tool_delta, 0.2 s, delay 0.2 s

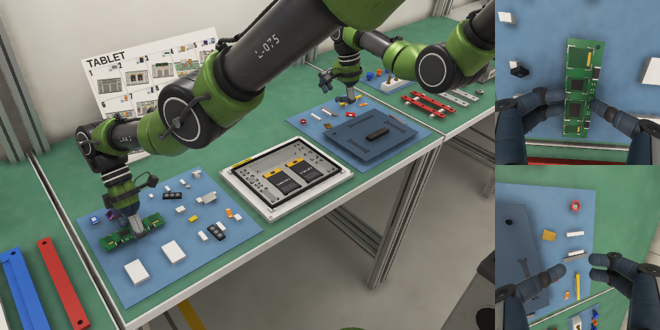R 277 628 1108, -18 92 35, -61 -39 69, 29, tips 0 -24 129, 12 23 130, -12 23 130. L -256 714 616, 0 100 0, 60 0 -80, 30, tips 0 24 129, 12 -24 131, -12 -24 131. Base. Camera 722, 1 64 77, 100 -2 0

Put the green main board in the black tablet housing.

R500500500500500500501t500500500i500500500m500500500 L515491477500500500485t500497498i500502499m500503500 B500500500
